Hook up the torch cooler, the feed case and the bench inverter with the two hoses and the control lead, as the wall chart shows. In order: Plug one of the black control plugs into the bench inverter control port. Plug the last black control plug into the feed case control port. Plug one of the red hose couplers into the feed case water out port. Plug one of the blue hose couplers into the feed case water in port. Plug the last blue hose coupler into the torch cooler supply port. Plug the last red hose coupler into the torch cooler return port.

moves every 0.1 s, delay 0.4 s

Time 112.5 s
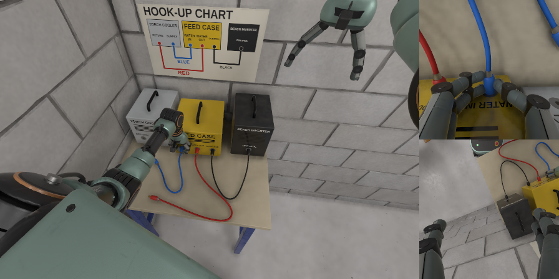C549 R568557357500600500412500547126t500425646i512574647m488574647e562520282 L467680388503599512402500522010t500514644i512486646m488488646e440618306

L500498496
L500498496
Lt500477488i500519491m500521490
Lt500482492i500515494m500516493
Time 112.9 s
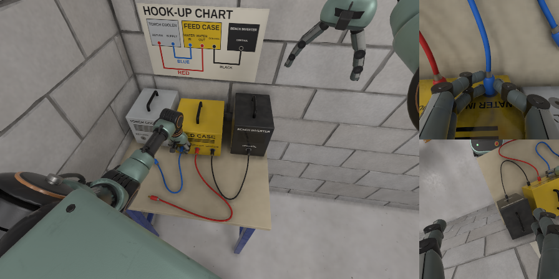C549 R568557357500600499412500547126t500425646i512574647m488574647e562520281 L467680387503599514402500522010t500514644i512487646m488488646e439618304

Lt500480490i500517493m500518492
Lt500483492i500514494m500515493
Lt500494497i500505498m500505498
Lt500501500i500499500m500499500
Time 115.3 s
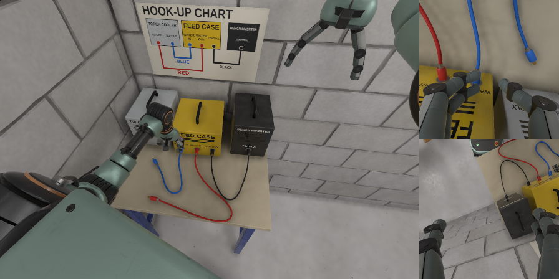C549 R568557357500600499412500547126t500425646i512574647m488574647e561519280 L460667381502599515400502502028t500523645i512478646m488478647e425617300

L487525493500487499500
L496518496500495500500
L499508499
L500502499
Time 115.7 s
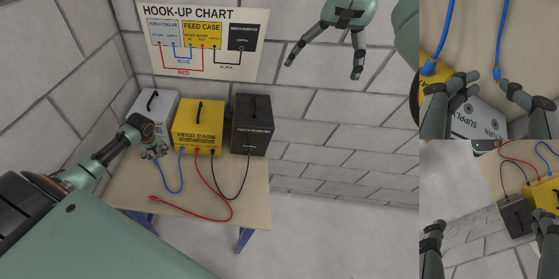C549 R568557357500600500412500547126t500425646i512574647m488574647e562519280 L441674373499599516416508447028t500523645i512478646m488478647e407610293

L500499499500500500500
hold
L500499499
L499503502
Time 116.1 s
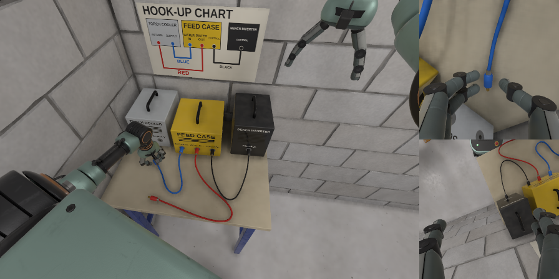C549 R568557357500600499412500547126t500425646i512574647m488574647e562519280 L438681372499599516420509440028t500523645i512478646m488478647e407611290

L498509506501499500500
L497513507
L497515505500499501500
L499513503
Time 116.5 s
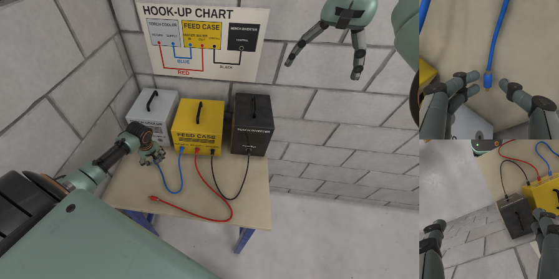C549 R568557357500600500412500547126t500425646i512574647m488574647e562519280 L438682372499599516420509440028t500523645i512478646m488478647e407612290

L500510501
L500505499
hold
hold
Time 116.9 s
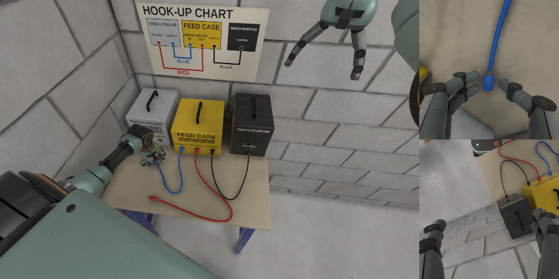C549 R568557357500600500412500547126t500425646i512574647m488574647e562519280 L437687375498599516421509439028t500523645i512478646m488478647e411614292

hold
Lt500497501i500504500m500504500
Lt500496501m500505500
Li500504500m500505500
Lt500495500i500504500m500505500
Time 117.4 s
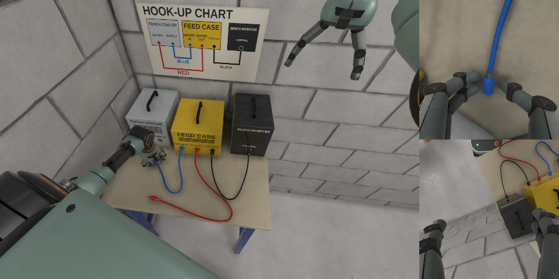C549 R568557357500600500412500547126t500425646i512574647m488574647e562519280 L436690376498599516421508439027t500523645i512478646m488478647e413615292

Lt500494500i500504500m500505500
Li500504500m500505500
Lt500499500i500505500m500501500
Li500505500
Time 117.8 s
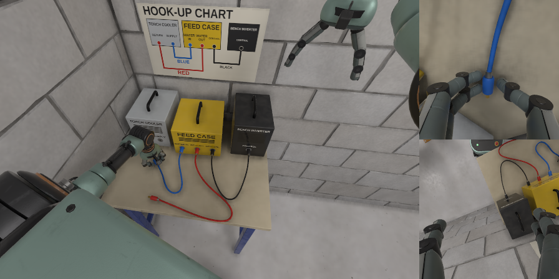C549 R568557357500600500412500547126t500425646i512574647m488574647e562519281 L436690376497599516421508439020t500520646i512482646m488483647e414615293

Lt500498499i500501500m500503499
Lt500487495i500507497m500511496
Lt500476489i500515493m500519492
Lt500470484i500521490m500524489
